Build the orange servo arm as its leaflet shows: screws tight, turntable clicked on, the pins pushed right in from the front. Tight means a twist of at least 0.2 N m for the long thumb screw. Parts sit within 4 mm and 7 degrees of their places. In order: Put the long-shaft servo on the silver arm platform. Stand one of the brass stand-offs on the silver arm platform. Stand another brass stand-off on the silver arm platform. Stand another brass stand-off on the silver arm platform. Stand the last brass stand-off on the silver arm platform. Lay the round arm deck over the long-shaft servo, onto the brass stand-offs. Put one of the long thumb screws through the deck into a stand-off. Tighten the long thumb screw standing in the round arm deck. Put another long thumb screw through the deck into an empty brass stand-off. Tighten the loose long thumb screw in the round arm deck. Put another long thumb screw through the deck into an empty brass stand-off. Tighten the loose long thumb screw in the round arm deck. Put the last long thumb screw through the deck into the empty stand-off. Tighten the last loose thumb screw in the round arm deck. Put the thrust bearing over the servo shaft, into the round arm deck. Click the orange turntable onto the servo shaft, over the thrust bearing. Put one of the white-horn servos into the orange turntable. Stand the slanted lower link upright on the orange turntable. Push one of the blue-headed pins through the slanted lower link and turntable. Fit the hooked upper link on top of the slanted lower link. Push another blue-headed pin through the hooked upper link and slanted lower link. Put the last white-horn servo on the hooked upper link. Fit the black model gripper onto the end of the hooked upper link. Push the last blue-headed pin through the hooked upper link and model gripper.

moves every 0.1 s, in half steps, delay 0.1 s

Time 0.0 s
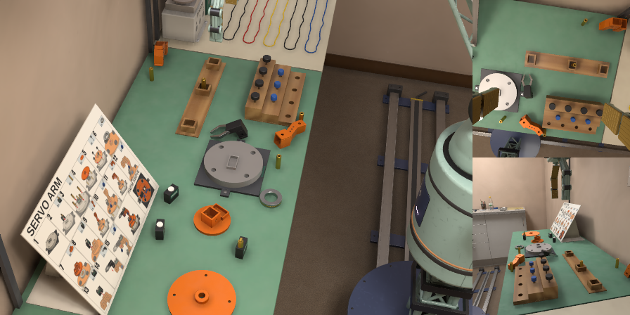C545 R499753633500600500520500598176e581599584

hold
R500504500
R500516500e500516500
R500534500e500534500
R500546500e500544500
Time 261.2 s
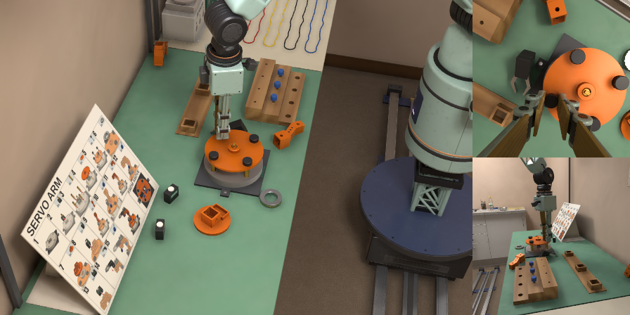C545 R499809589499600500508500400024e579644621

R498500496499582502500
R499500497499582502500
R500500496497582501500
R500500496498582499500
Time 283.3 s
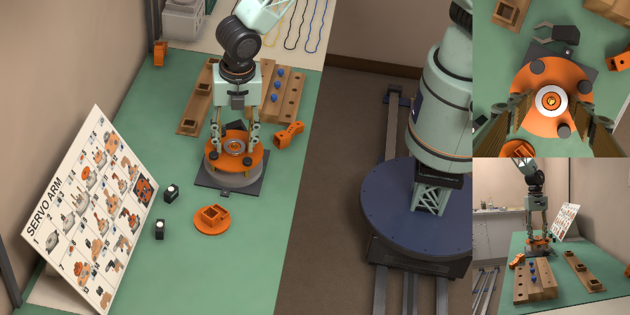C545 R508810574501600501600499506072e584643613

hold
R500498500
R500494500
R500486500
R499472497499502502500
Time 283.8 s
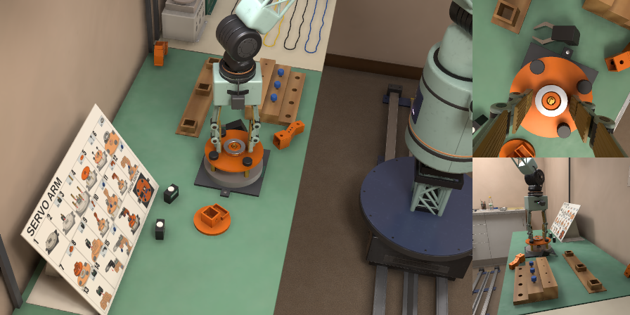C545 R508809574501600501600499506072e584643613

R497462493497504501490
R496464481494510501500
R496476466491518503500
R494492453488524504500
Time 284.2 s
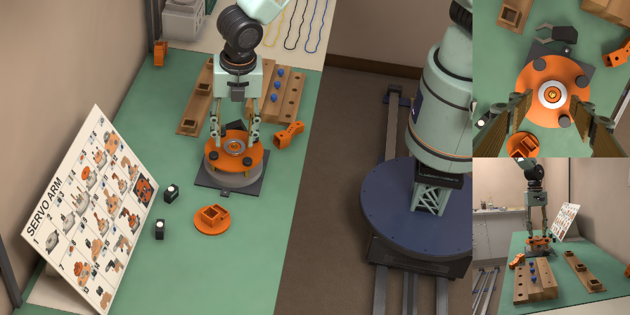C545 R507801571499600497600501500066e588639614

R490506446484528506500
R489512443482528505500
R492512442480530506500
R489512443480530506500
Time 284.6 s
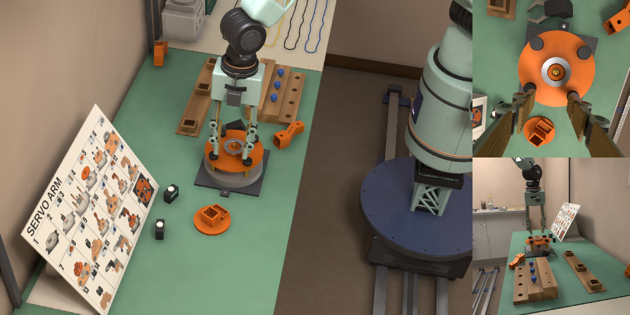C545 R506802560494599488598503479062e588640612

R489510443481530507500
R489508440480530509500
R489508436480530509500
R489510440481530507500
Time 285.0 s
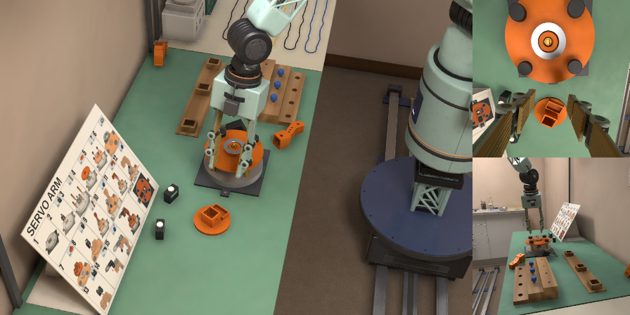C545 R503805547486596478590503456062e589641608

R491514444481528507500
R489520450484524506500
R488530456487518506500
R486538467491512503500
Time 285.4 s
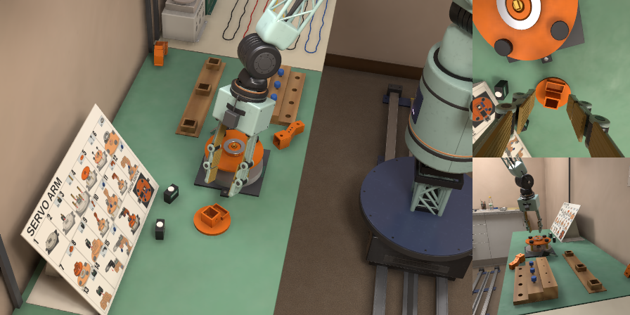C545 R501808535477593471579501439062e588645602

R489536476
R493528486496502502500
R495518492
R498506496
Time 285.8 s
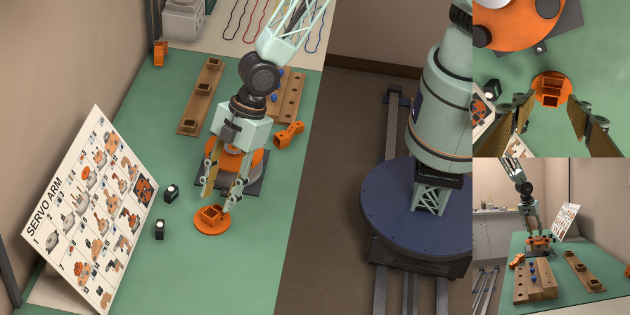C545 R499816531475592469576500436062e585649599

hold
hold
R500500500
R498502499
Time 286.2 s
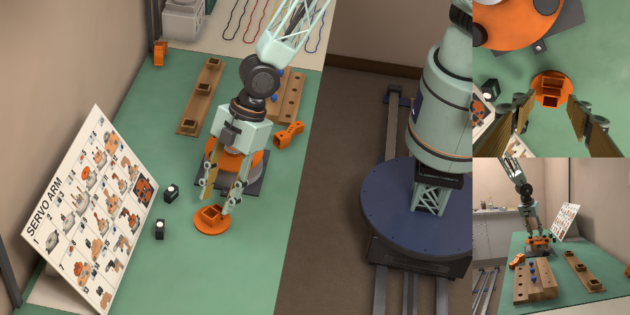C545 R498816530474591469577500436062e585650599

R497508498
R495516497
R493524493
R490530489
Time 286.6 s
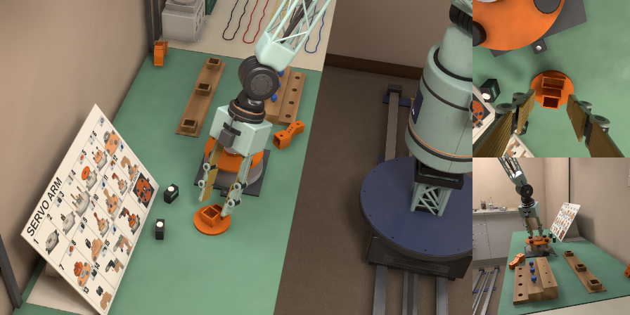C545 R497818530474591469577500436062e583652598

R492524490
R497516493
hold
hold
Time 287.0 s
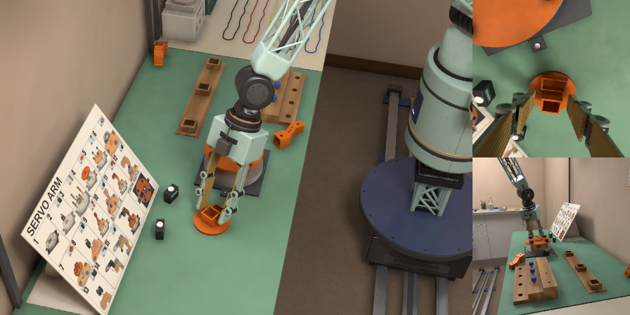C545 R496823528474592469577500436062e581655596

hold
R500500500500500500464
hold
hold
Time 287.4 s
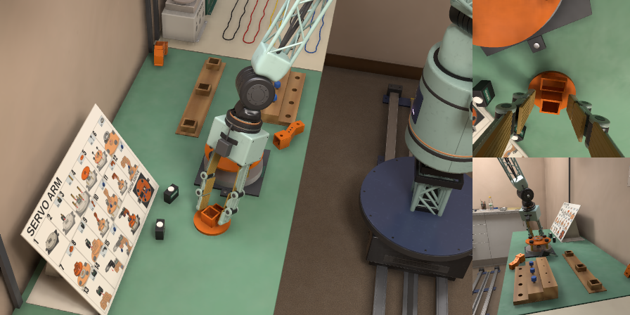C545 R496823528474591469577500436062e581655596

hold
hold
hold
hold
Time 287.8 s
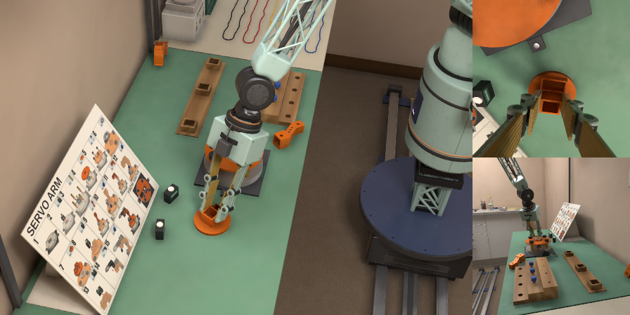C545 R496823528474591469577500436037e581655596

hold
R500492500
R500482500500498500500
R501470503502494501500
R501464506505488503500
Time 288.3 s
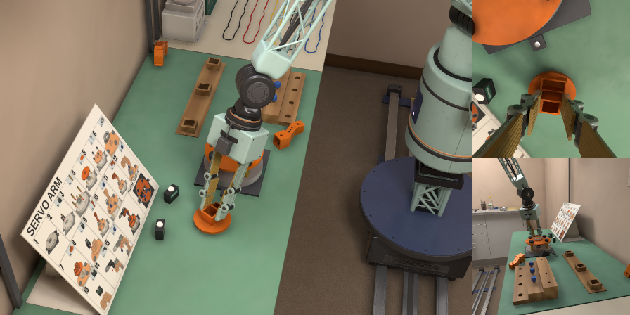C545 R496820528474591469578500437037e583653597

R503462509507478504500
R502462511507472507500
R505466515508468505500
R506470516510466507500
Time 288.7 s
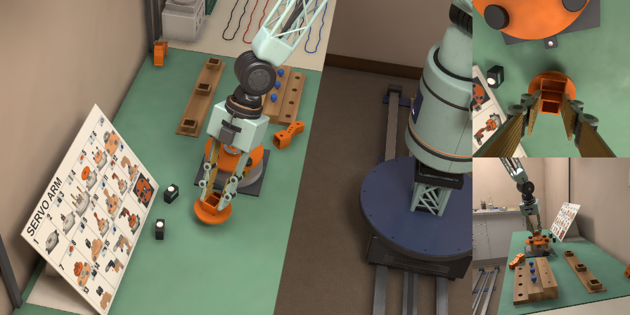C545 R497812531476592469589507454037e585648601

R504468517510466507500
R501466517510466507500
R501468517510466507500
R503470514509466508500
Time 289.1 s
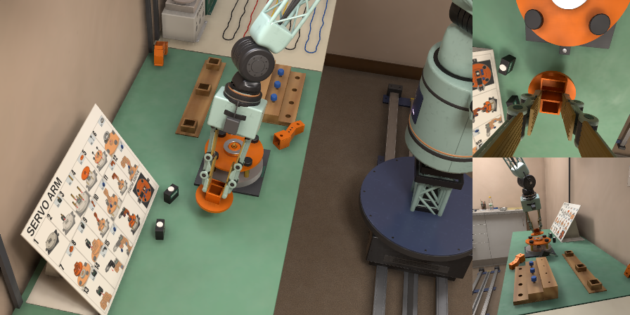C545 R498805534479593470597515480037e588644604

R503468514509466508500
R505468515510466507500
R505468515512466508500
R505468515510466507500
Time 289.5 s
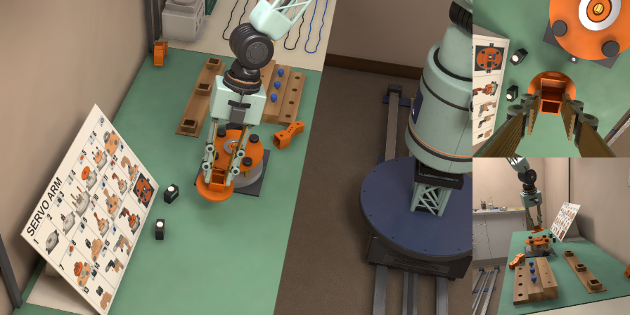C545 R499798537481594472597522507037e590641607

R505472515510466507500
R505480515509466504500
R505488515507466500500
R503494514507466497500
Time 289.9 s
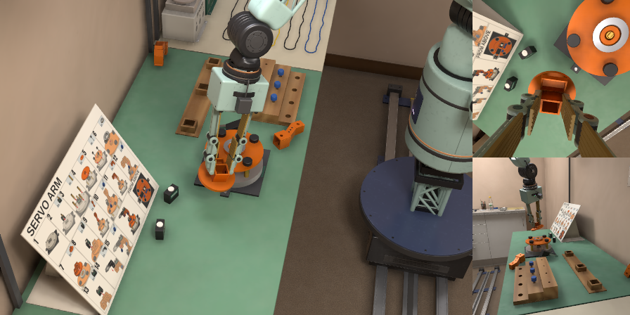C545 R500794541485595474591523534037e591639609

R503498514507464497500
R503500514507464497500
R502498516505464496500
R505498515505464496500
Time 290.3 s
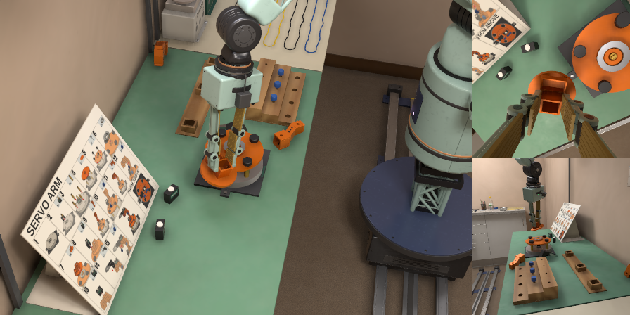C545 R500793544495597476579519559037e588641610

R505496515505464496500
R504498517507464497500
R501500517507464497500
R504500517505466496500
